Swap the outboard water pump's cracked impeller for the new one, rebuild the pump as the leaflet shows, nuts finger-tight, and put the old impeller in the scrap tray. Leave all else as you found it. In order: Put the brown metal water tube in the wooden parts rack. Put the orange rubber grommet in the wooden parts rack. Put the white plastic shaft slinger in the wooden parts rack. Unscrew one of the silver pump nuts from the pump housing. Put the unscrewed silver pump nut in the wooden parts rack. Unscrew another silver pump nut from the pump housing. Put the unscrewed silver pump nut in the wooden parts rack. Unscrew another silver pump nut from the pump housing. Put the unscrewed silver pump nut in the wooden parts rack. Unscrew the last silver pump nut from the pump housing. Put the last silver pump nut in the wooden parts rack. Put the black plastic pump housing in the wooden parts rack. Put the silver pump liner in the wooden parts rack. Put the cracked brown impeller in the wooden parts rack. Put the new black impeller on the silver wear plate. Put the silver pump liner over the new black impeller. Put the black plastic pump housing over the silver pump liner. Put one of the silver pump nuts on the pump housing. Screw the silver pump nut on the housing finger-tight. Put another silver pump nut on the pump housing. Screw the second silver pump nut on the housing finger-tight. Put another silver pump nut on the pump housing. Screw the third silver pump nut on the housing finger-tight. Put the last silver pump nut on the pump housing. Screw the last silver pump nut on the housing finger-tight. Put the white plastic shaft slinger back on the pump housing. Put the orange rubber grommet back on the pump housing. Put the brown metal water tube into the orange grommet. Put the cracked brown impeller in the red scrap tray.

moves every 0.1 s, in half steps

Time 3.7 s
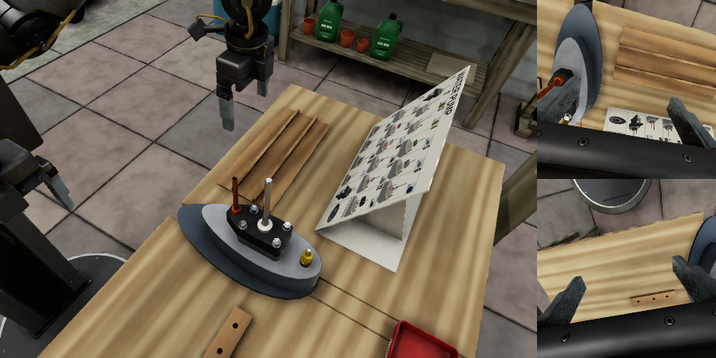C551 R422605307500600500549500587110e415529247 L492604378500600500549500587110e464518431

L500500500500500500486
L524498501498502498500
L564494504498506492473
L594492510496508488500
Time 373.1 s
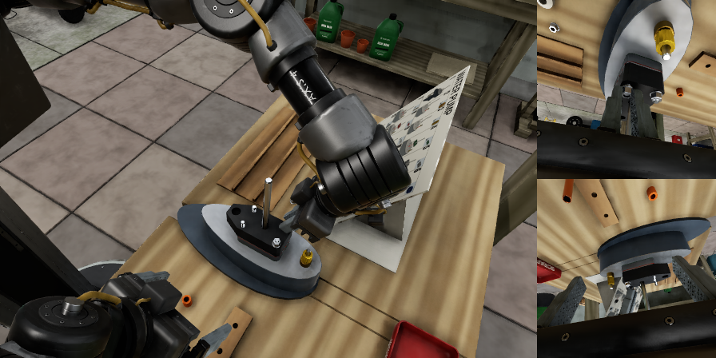C551 R478621292535581547420500559110e433553201 L513632333456588517464500407012e493542352

L496498497500458500500
L496498497500458500500
L497498495500458500500e517498561
L497498495500458502500
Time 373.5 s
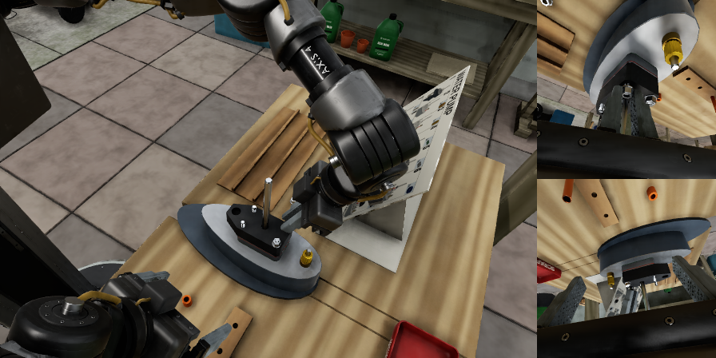C551 R478621292535581547420500559110e433554201 L513632332454589504493501400012e497542363

L497498495498458502500
L497498495498458500500
L497498495498458500500
L495498495498458500500
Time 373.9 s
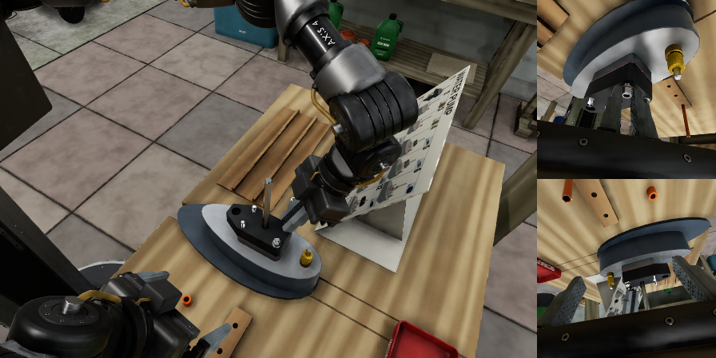C551 R478621292535581547420500559110e433554201 L513632332455589490523500403012e499544377

L497498495498458502500
L497500495500458502500
L497500495500458502500
L497500495498458500500e496516568
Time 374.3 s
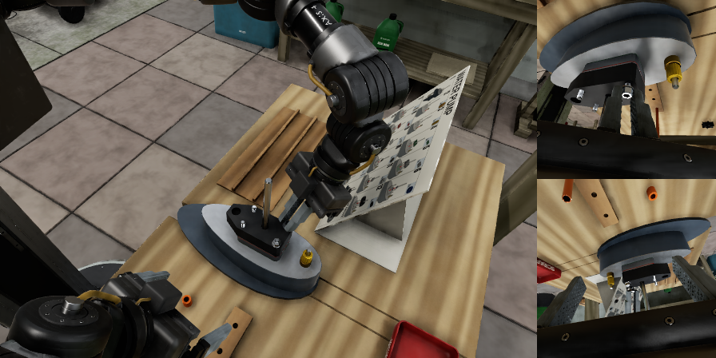C551 R478621292535581547420500559110e433554201 L513632332460588477551501414012e500548391

L497498495498458500500
L497498495498458500500
L499500496500458500500
L499498496500458502500
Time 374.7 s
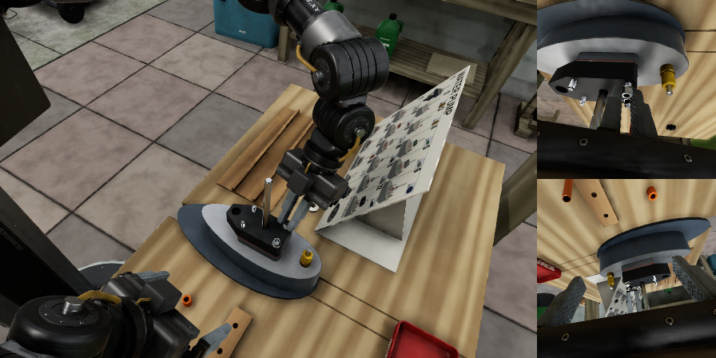C551 R478621292535581547420500559110e433553201 L513632332469589466574500433012e499552403

L499498496498458502500
L499498496498468500500
L499498496498484500500
hold
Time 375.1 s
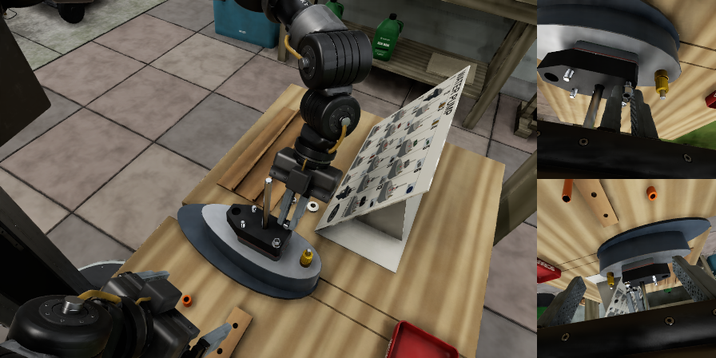C551 R478621292535581547420500559110e433553201 L513631332477588459587500451012e497555411

hold
L499496496
L499494496
L499492496
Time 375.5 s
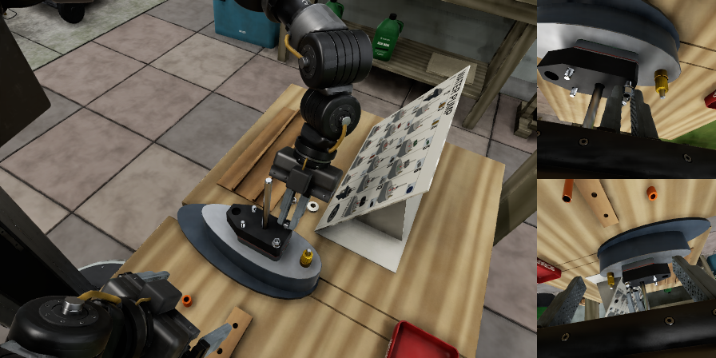C551 R478621292535581547420500559110e433553201 L513631332477588459587500451012e497555411

L498490498
L498490498
L500492500
L500492502
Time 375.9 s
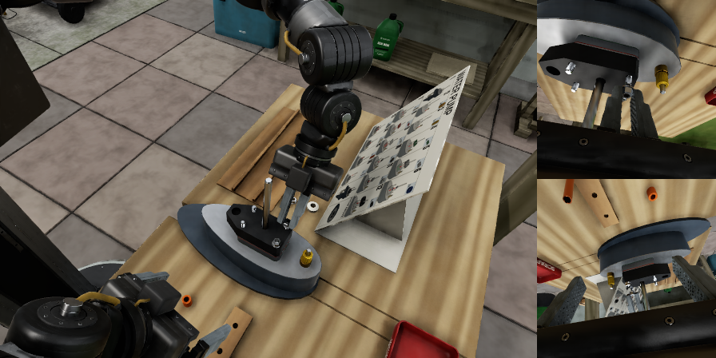C551 R478621292535581547420500559110e433553201 L513629331477588459587500451012e497554411

L500492502
L500494500
hold
hold
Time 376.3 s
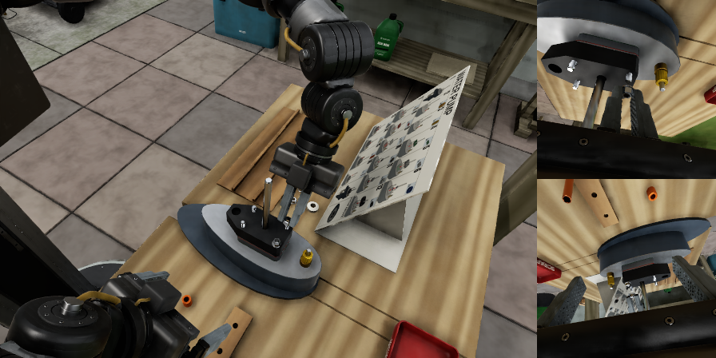C551 R478621292535581547420500559110e433553201 L513628331477588459587500451012e497553411

hold
L506500515
L513500532
L523498550
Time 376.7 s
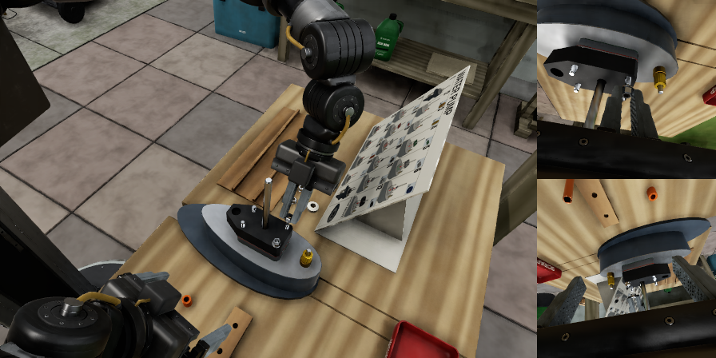C551 R478621292535581547420500559110e433553201 L514628334477588459587500451012e496553413

L527498559
L530502567
L528508569
L528516571
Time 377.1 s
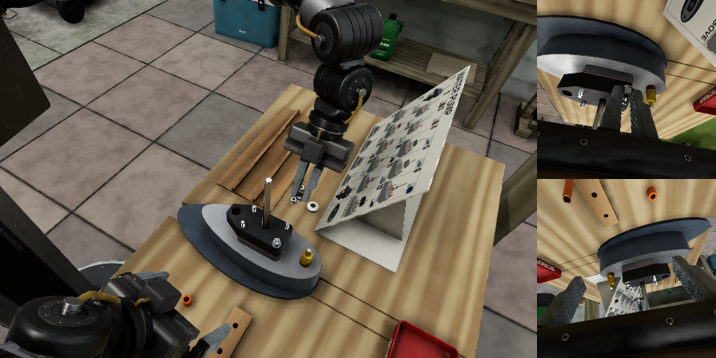C551 R478621292535581547420500559110e433553201 L520628347477588459587500451012e494552419

L526522571
L523532572
L524536570
L524538570
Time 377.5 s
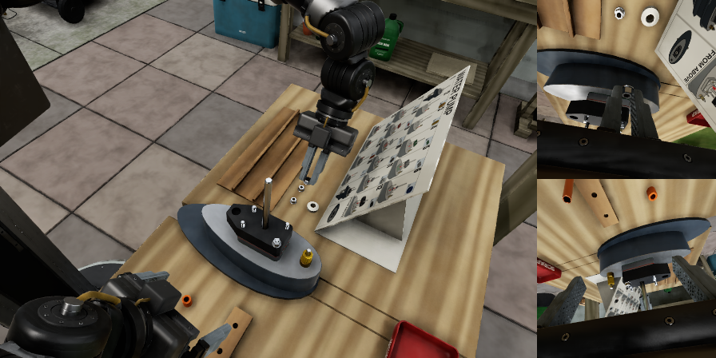C551 R478621292535581547420500559110e433553201 L525634361476588459587500451012e492554423

L526534571
L526534571
L524536568
L520540566
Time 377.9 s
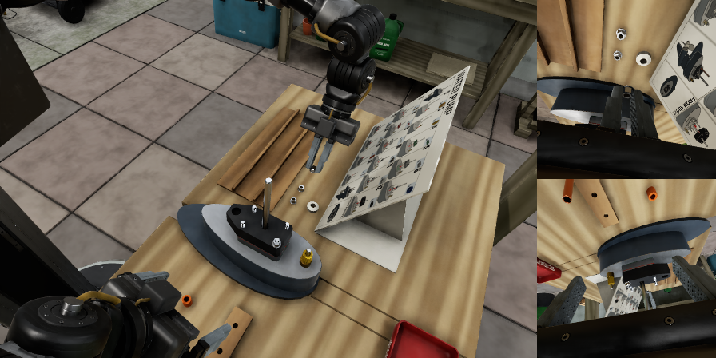C551 R478621292535581547420500559110e433553201 L531641376476588459587500451012e492556424

L519544562
L516552553
L514560543
L510564526
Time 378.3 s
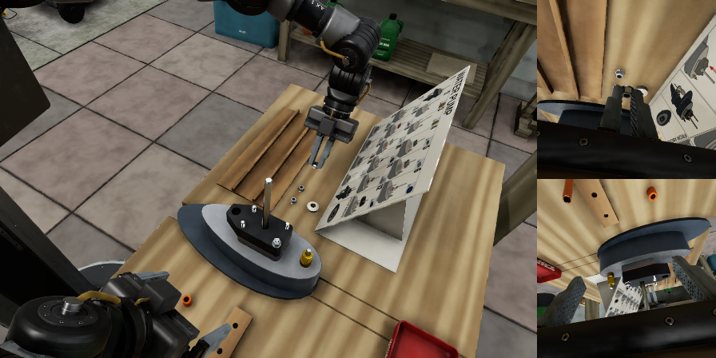C551 R478621292535581547420500559110e433553201 L534652387476588459587500450012e493562420

L508564511
L504558503
L500546500
L498528500
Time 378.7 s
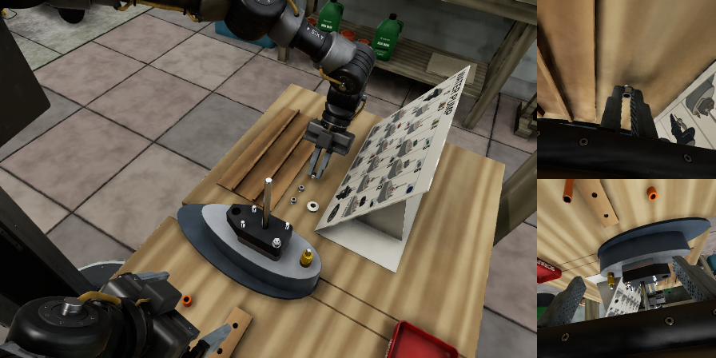C551 R478621292535581547420500559110e433553201 L535663388476588459587500450012e494570412

L498514500
L500504498
hold
hold
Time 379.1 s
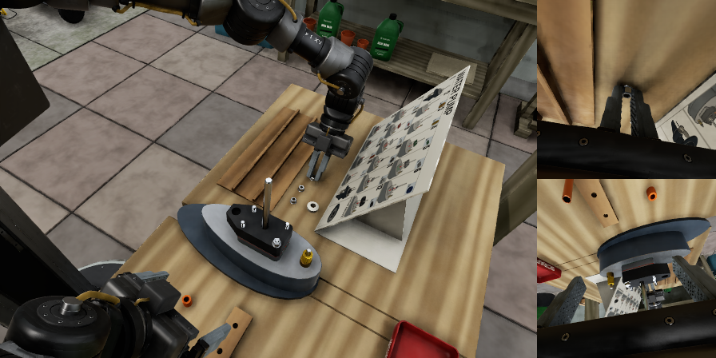C551 R478621292535581547420500559110e433553201 L535665388477588459587500451012e494571411

L500502498500500500514
L500502498500500500511
hold
hold
hold
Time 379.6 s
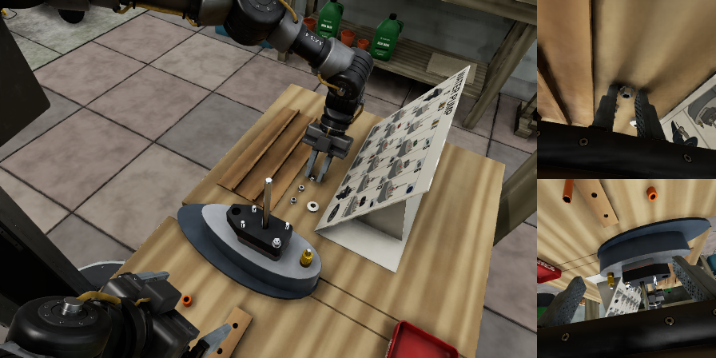C551 R478621292535581547420500559110e433553201 L535665388477588459587500451023e494572411

hold
hold
hold
L500472500
L498442500
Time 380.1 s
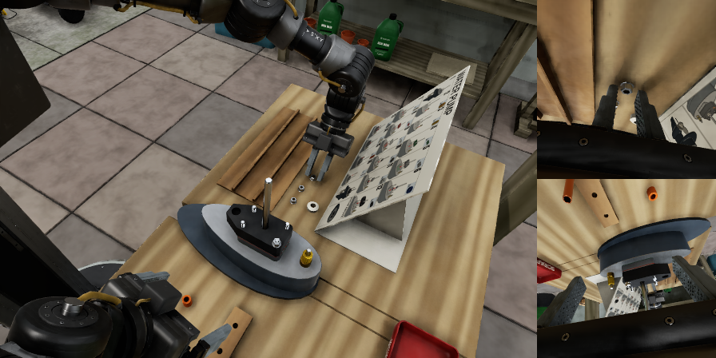C551 R478621292535581547420500559110e433553201 L535662388477588459587500451023e494570412

L499428496
L494430489500502500500
L489436478502512498500
L485440467505522497500
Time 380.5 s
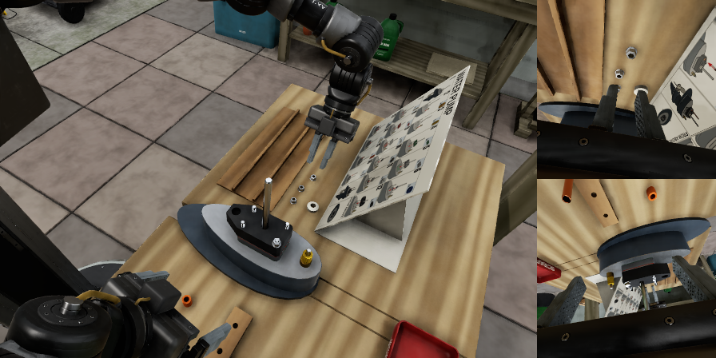C551 R478621292535581547420500559110e433553201 L534648385476589461584499446023e493560420

L480448457505530495500
L479456452505534497500
L477458450505536497500e515458470
L480458448505536497500
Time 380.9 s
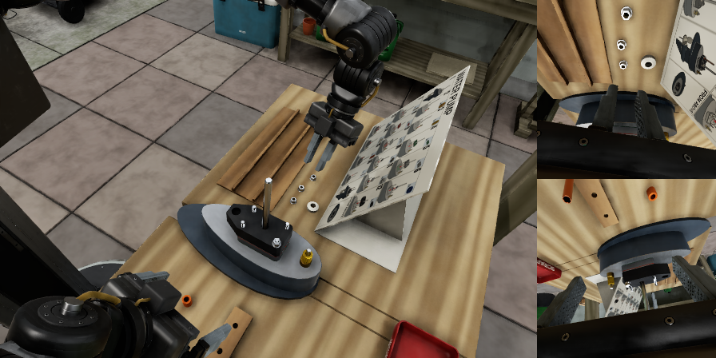C551 R478621292535581547420500559110e433553201 L529639375471591470569499428023e495552417

L480460448504536499500
L480464446502538500500
L480468444502538500500e515458440
L479468442502538500500
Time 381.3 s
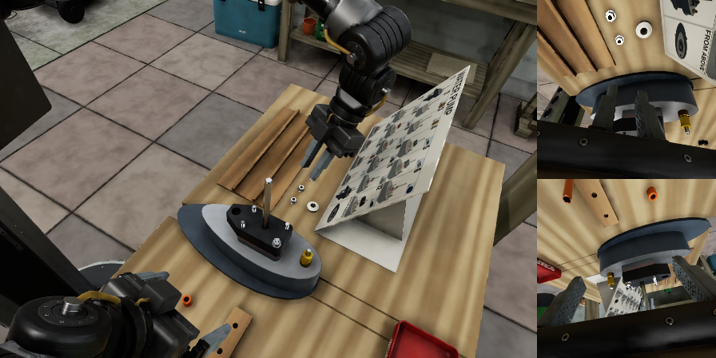C551 R478621292535581547420500559110e433554201 L525632364465592481548500412023e498544407

L479470442502536502500
L479472440499536504500
L481480438499536504500
L480486434499536504500
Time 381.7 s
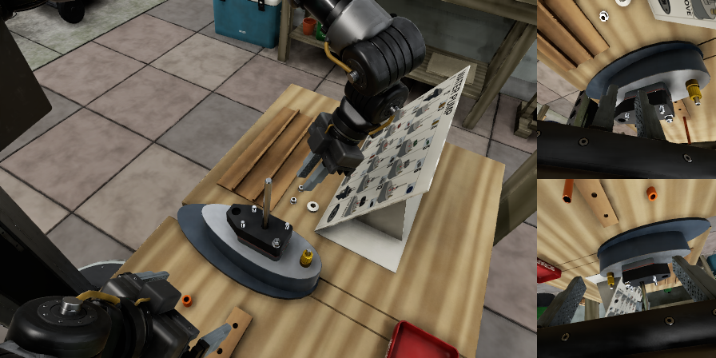C551 R478621292535581547420500559110e433554201 L521627352459591491524501403023e499539392

L478492432499536504500
L478492432499536506500
L477494436499536508500
L479496442499536506500
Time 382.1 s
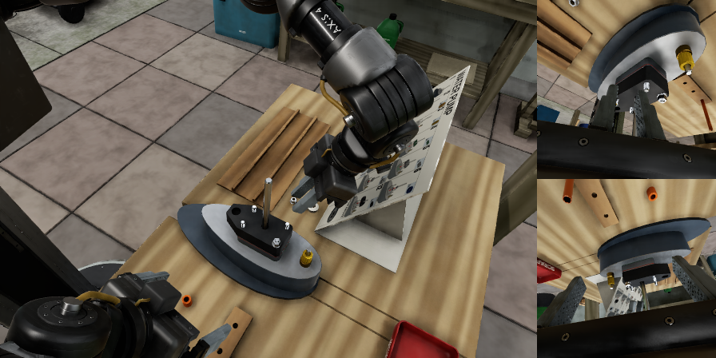C551 R478621292535581547420500559110e433554201 L516626339454589501499501400023e498538372

L484498459496538499500
L491500476495538495500
L496500489495538491500
L493502491495540491500
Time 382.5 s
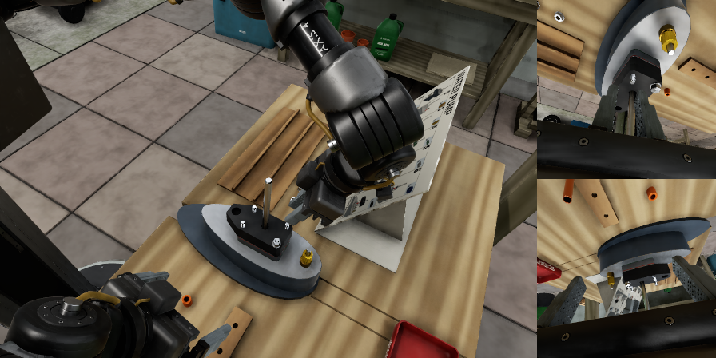C551 R478621292535581547420500559110e433554201 L515626334459591510472498404023e496536362

L494500489495540491500
L494502487497540491500
L496502489497540493500
L495504491499540494500
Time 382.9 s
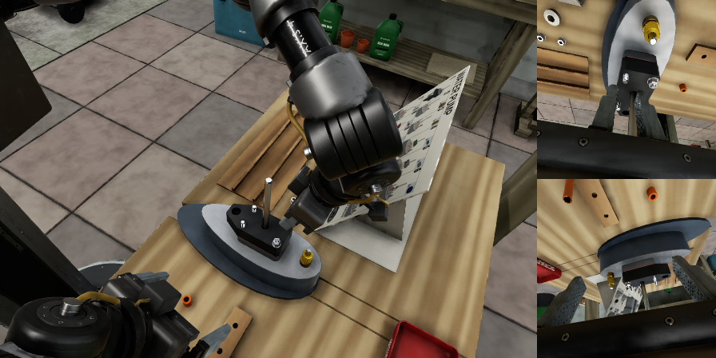C551 R478621292535581547420500559110e433554201 L513626331468593518446498416023e494532359

L495502493499540494500
L495502493501540496500
L493502491502540498500
L493502491502540498500
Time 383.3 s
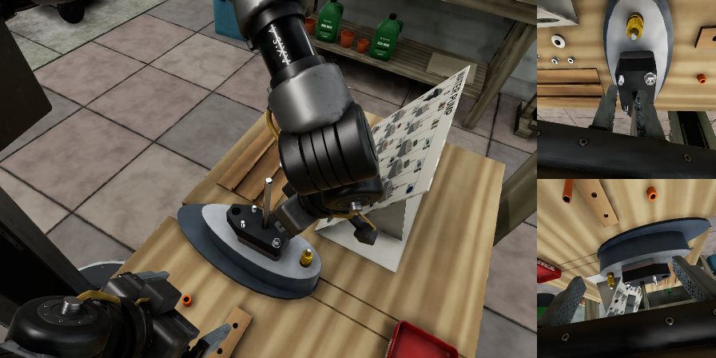C551 R478621292535581547420500559110e433554201 L512627330477593527424500434023e492529353

L494500489502540498500e490496472
L494498489504540499500
L494500489506540501500
L495500491506540501500
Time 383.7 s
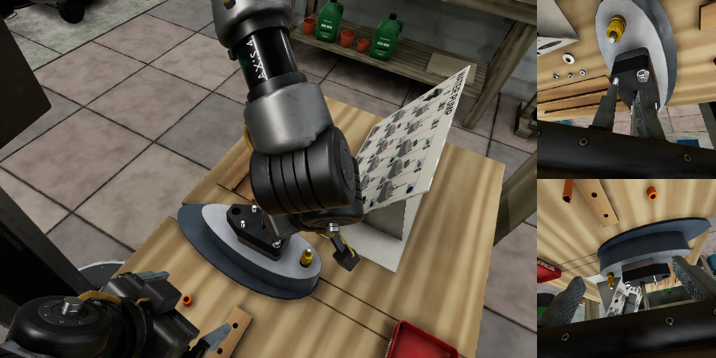C551 R478621292535581547420500559110e433554201 L511627328486593535409502459023e489528347

L494500489508540501500e486504470
L492502489508540503500
L491506491510540503500
L493506493510538503500
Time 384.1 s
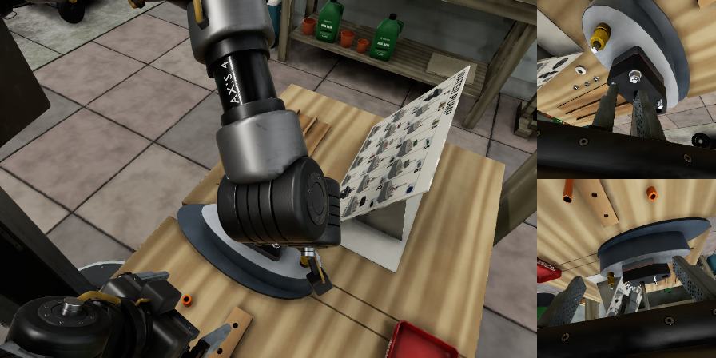C551 R478621292535581547420500559110e433553201 L510627326495590543401502486023e486528340

L491510493508530503500
L491514493506522503500
L494512497504512503500
hold
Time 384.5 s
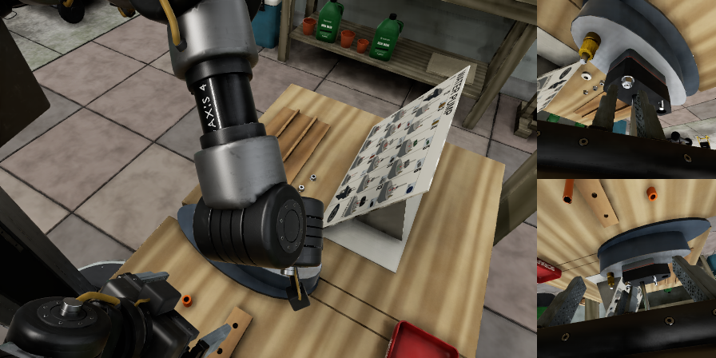C551 R478621292535581547420500559110e433553201 L508630325500588547400500499023e483530335

hold
hold
hold
L500504500
L500508500e506514503
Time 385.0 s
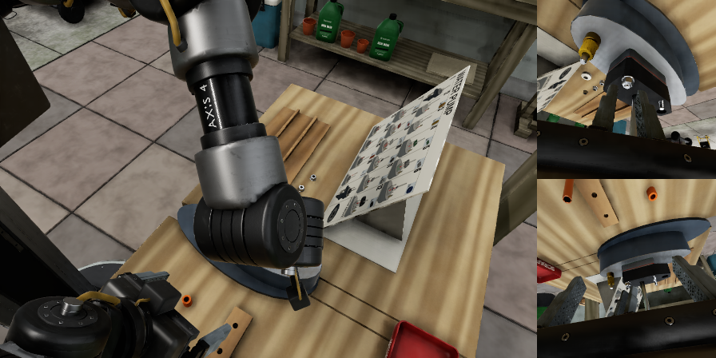C551 R478621292535581547420500559110e433553201 L508630325499588547400500499023e483530335

L500512502
L500512502
L500512502e504516503
L498512500
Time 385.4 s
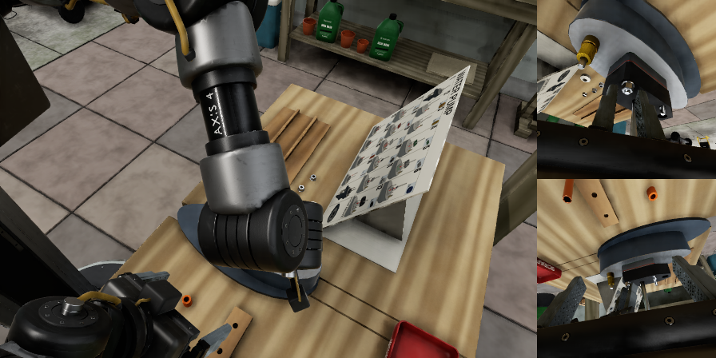C551 R478621292535581547420500559110e433553201 L508632325499588547400500499023e484533336

hold
hold
hold
L500500502500500500477
hold
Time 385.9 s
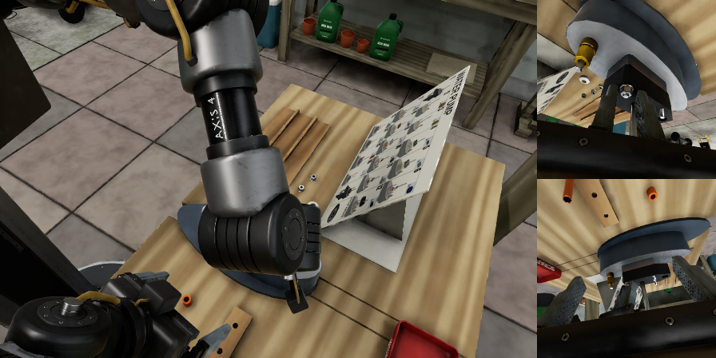C551 R478621292535581547420500559110e433554201 L508633325499588547400500499023e484534336

L500500500
hold
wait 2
L498500500500498500500
L496500499500484500500
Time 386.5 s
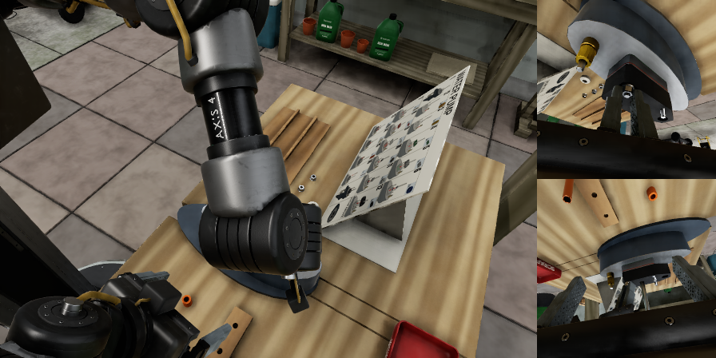C551 R478621292535581547420500559110e433554201 L508633325500588547400500499012e484534336

L496502501500468500500
L496500499500460500500
L496500499500458500500
L496500499500458500500
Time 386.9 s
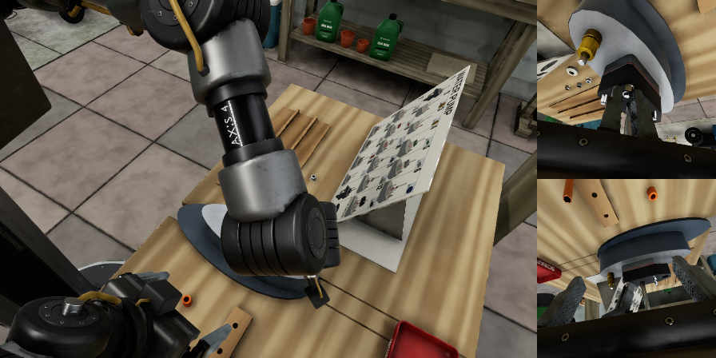C551 R478621292535581547420500559110e433554201 L508633325488588545403500475012e485538336

L496500499500458500500
L496500499500460500500e504514503
L498500498500460500500
L498500498500460500500e503504505
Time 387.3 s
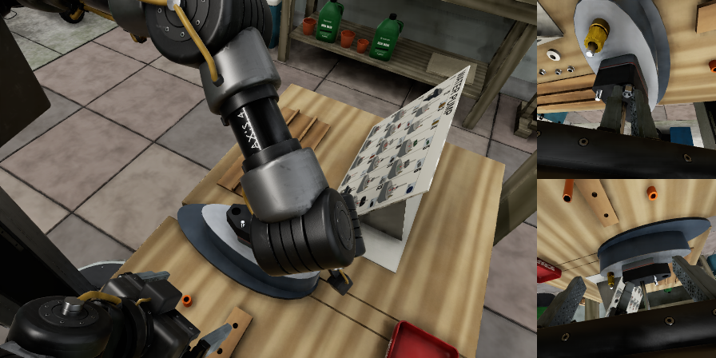C551 R478621292535581547420500559110e433553201 L508633325476588540414500448012e485541336

L496500497500460500500
L496500497500460500500
L496500497500460500500e513498520
L496500497500460500500
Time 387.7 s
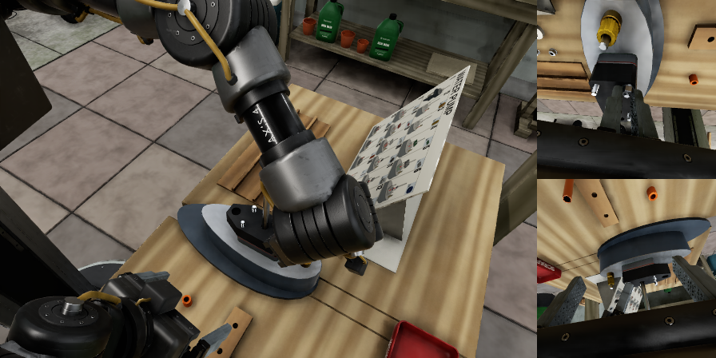C551 R478621292535581547420500559110e433553201 L508633325465588532433500426012e487542339

L498500498500460500500
L499500496500460500500e517502531
L498500498500460500500
L498502498500460500500
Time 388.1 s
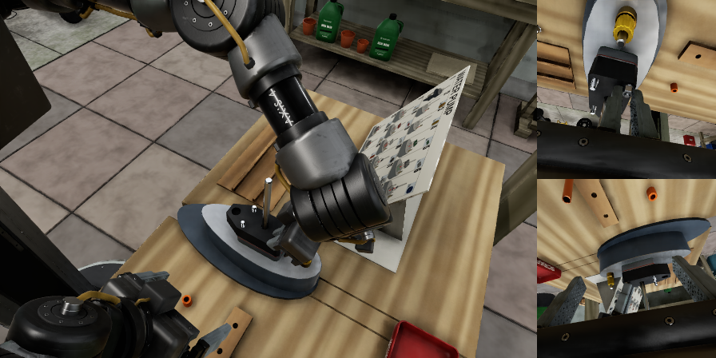C551 R478621292535581547420500559110e433554201 L507633324458588521456500410012e490542345

L498502498498460500500
L498502498498460500500
L498502498500460500500e520498554
L498502498500460502500
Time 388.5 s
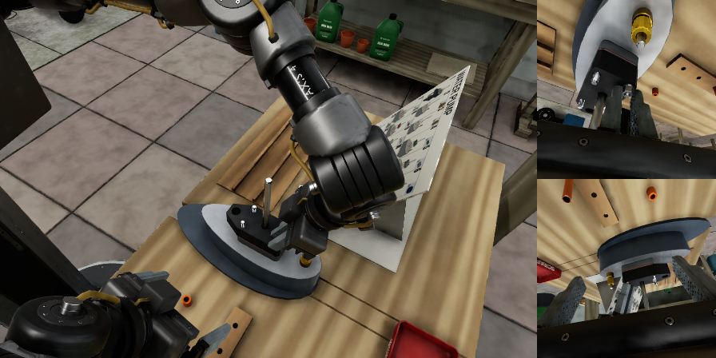C551 R478621292535581547420500559110e433554201 L507633324454588508483500401012e495543355

L498500498500462502500
L498500498500476500500
hold
hold
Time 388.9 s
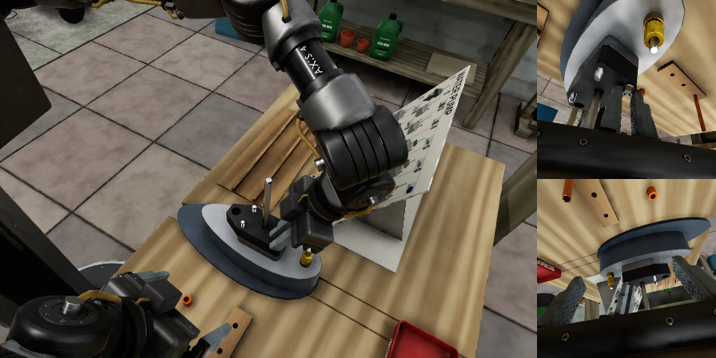C551 R478621292535581547420500559110e433554201 L507633324453588500501500400012e497544363

hold
L498500500500500500514
L498500500500500500510
hold
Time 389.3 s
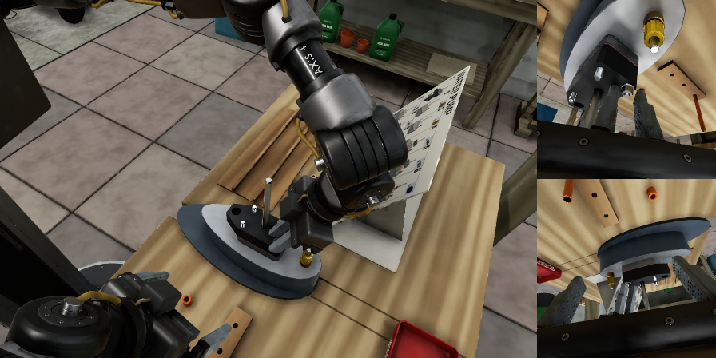C551 R478621292535581547420500559110e433554201 L507633324453588500501500400025e497544363

hold
L502500500500510500500
L502500502500524500500
L500500502500536500500
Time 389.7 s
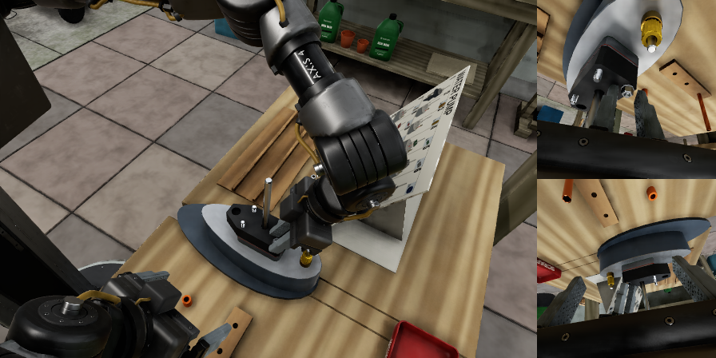C551 R478621292535581547420500559110e433553201 L507633324453588503494500400022e496543360

L498500500500542500500
L500498500500544500500
L502498500500544500500
L502500502500542500500
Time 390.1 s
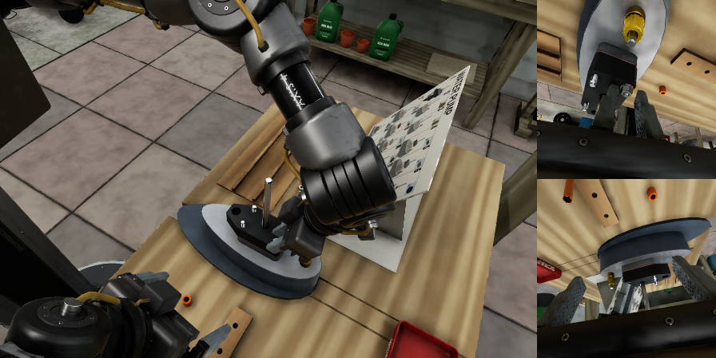C551 R478621292535581547420500559110e433553201 L507633324456588517464500407022e492541348

L500500502500542500500
L500500502500542500500
L502500502500542500500
L502500502500542500500
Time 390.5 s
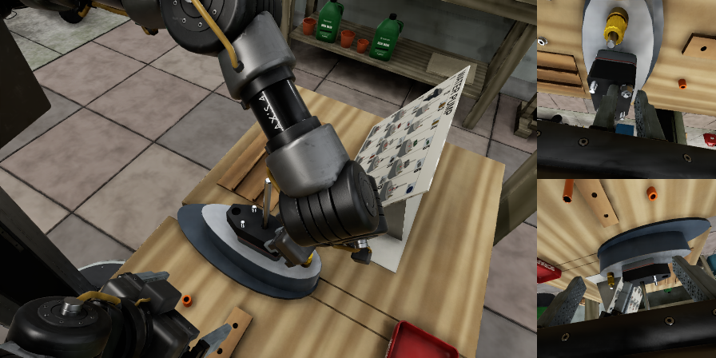C551 R478621292535581547420500559110e433553201 L507633324463588529439500421022e488540341

L500500502500542498500
L500498502500542498500
L500498502500542500500
L499500504500542500500
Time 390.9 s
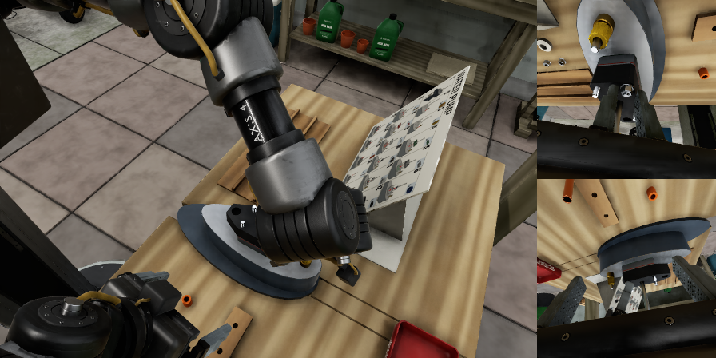C551 R478621292535581547420500559110e433553201 L508633325473588538418500443022e485538337

L502500502500542500500
L502500500500542500500
L502500500500542500500e495490493
L502500500500542500500e500494500
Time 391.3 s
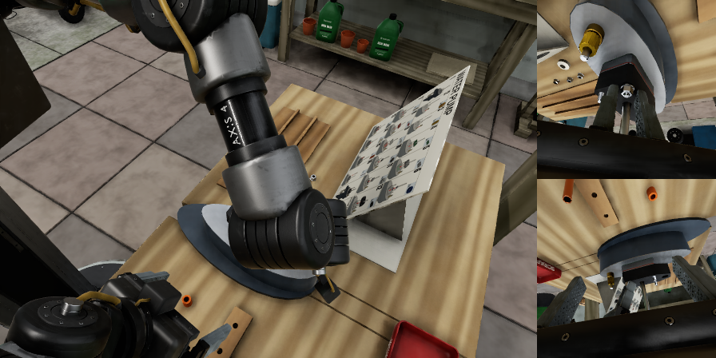C551 R478621292535581547420500559110e433553201 L508633325486588545405500470022e484536335

L502498502500542500500
L502500502500542500500e500490502
L502498500500542500500e503492507
L502498500500540500500
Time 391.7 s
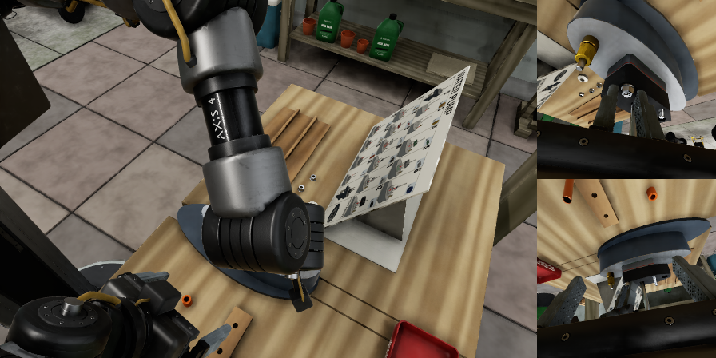C551 R478621292535581547420500559110e433554201 L508633325499588547400500499022e484534336

L502498500500542500500
L500500500500542500500e504490511
L500500498500542500500
L502500498500542500500
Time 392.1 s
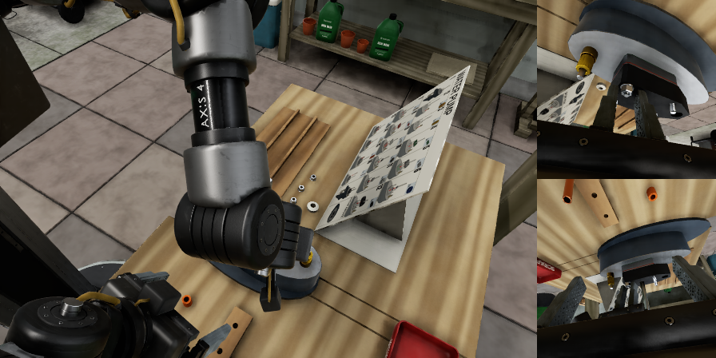C551 R478621292535581547420500559110e433554201 L509633325513588545404500529022e485531338

L502498498500542500500
L500498500500532500500
L500500500500516500500
L500500500
